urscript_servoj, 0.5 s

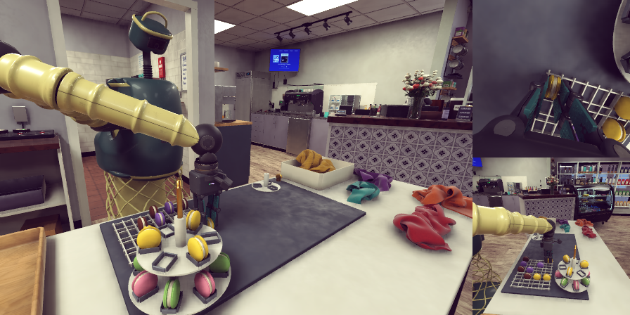R joints 113 42 57 106 102 69 66, 730 -191 848, 0 0 -100, -16 -99 0, 21. Torso joints 557. Camera 1190 -568 1180, -66 71 -24, 73 68 2
servoj([1.9650, 0.7374, 0.9938, 1.8475, 1.7835, 1.2092, 1.1486])
rq_move(207)
set_torso([0.557])

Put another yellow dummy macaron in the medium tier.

servoj([2.0236, 0.7721, 1.0092, 1.8280, 1.8344, 1.2728, 1.0660])
rq_move(255)
